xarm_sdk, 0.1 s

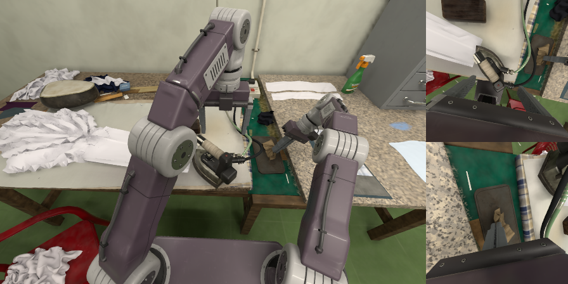R 526 -257 8, -2 47 -88, -4 88 47, 2. L 407 -14 231, 0 0 -100, 0 -100 0, 110. Camera 22 2 585, 68 3 -73, 4 -100 0
right.set_servo_cartesian([525.7, -256.7, 8.4, 151.9, 0.0, -177.6])
right.set_gripper_position(14)
left.set_servo_cartesian([407.0, -14.0, 231.5, 180.0, 0.0, -0.1])
left.set_gripper_position(850)

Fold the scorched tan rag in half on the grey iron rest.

right.set_servo_cartesian([525.6, -268.3, 0.1, 152.1, 0.1, -177.7])
right.set_gripper_position(10)
left.set_servo_cartesian([407.0, -14.2, 231.4, 180.0, 0.0, -0.1])
